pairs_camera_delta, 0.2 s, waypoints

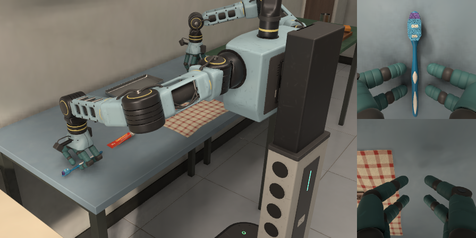R 75 -223 1773, 1 89 46, 65 -36 67, 24, tips 19 -20 131, 19 20 131, -19 20 131, -19 -20 131. L -308 153 1254, -1 89 46, -81 -27 51, 25, tips 19 21 109, 19 -20 109, -19 -21 109, -19 21 109. Base. Camera 715, 0 -88 -47

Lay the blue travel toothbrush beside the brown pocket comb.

R: position x=+0 y=+0 z=+1 rotation rx=+0.1 ry=+0.4 rz=+0.5 grip=-1 thumb thumb_x=+0 thumb_y=+1 thumb_z=+0 index index_x=+0 index_y=+0 index_z=+0 middle middle_x=+0 middle_y=+0 middle_z=+0 ring ring_x=+0 ring_y=+0 ring_z=+0 | L: rotation rx=+0.4 ry=+0.3 rz=-0.2 grip=-10 thumb thumb_x=+0 thumb_y=-5 thumb_z=+0 index index_x=+0 index_y=+5 index_z=+0 middle middle_x=+0 middle_y=+4 middle_z=+0 ring ring_x=+0 ring_y=-4 ring_z=+0 | base forward=+0 left=+0 turn_left=+0.0
